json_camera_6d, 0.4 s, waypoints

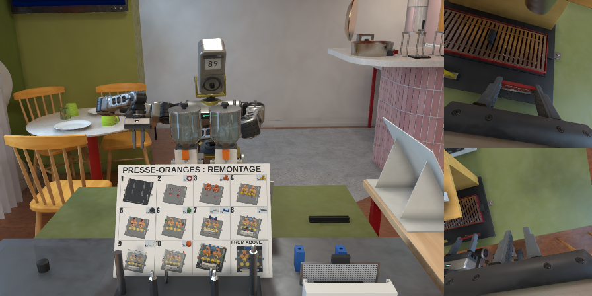R -362 -9 1766, 1 100 2, -100 1 3, 22. L -135 143 1820, 0 93 -37, -100 1 3, 59. Base. Camera 762, -2 -95 -31
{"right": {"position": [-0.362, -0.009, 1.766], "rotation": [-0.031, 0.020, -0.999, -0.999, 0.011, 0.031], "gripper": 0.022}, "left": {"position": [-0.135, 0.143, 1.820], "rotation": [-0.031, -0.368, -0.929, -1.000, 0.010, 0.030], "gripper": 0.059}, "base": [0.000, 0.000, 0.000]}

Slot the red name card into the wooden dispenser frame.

{"right": {"position": [-0.362, -0.008, 1.766], "rotation": [-0.030, 0.011, -0.999, -1.000, 0.009, 0.030], "gripper": 0.022}, "left": {"position": [-0.135, 0.151, 1.825], "rotation": [-0.032, -0.367, -0.930, -1.000, 0.013, 0.029], "gripper": 0.049}, "base": [0.001, 0.000, 0.000]}
